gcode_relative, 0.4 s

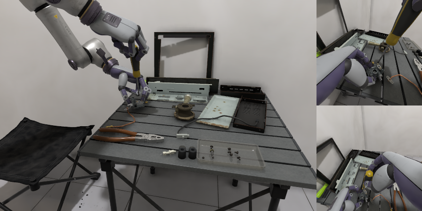R 569 20 200, 52 26 -81, 41 -91 -3, 19, tips 13 33 136, 24 68 138, 5 68 137, -11 28 71. L 601 62 23, -30 -55 -78, -88 48 0, 30, tips 17 -29 136, 24 -73 137, 5 -79 137, -11 -28 70. Camera 145 -487 320, 66 63 -40, 69 -72 -1

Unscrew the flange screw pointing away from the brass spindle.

T1 G91 G1 X-2.0 Y1.8 Z-0.9 A2.3 B3.1 C-35.0 S3.6
T2 G91 G1 X0.0 Y0.0 Z0.0 A0.0 B0.0 C0.0 S15.3
T2 M100 (thumb) 0.1 1.3 0.1
